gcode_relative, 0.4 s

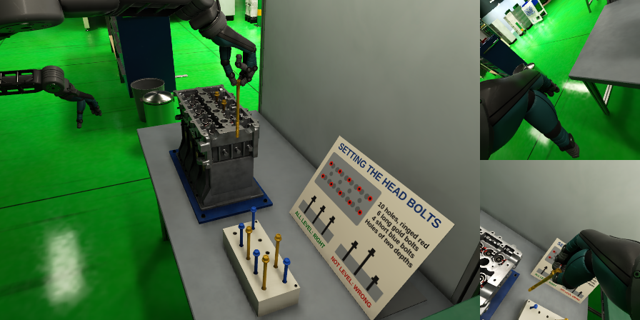R 354 -698 480, 1 -1 -100, 64 -77 2, 4, tips 15 38 124, 24 57 125, 6 57 125, -10 43 56. L 576 -4 163, 0 0 -100, -100 0 0, 96, tips 15 12 123, 21 -106 124, 4 -106 125, -13 -107 122. Camera -445 -968 782, 80 26 -54, 31 -95 0

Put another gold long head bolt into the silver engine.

T1 G91 G1 X52.6 Y50.3 Z8.9 A0.0 B0.0 C0.0 S0.0
